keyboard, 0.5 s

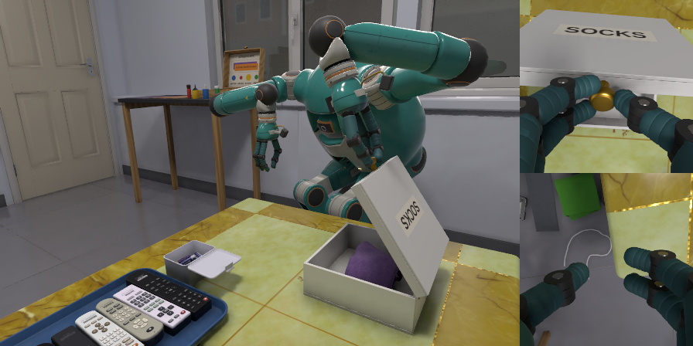R 21 285 1107, 0 100 0, -67 0 -74, 27, tips 0 -22 145, 12 22 146, -12 21 146. L 199 149 614, 30 93 -22, -57 -1 -82, 10, tips 0 14 145, 12 -12 146, -12 -15 147. Base. Camera 413, -1 27 96, 100 3 0

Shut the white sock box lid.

L> a49 f56 w34 k8 l11 x10
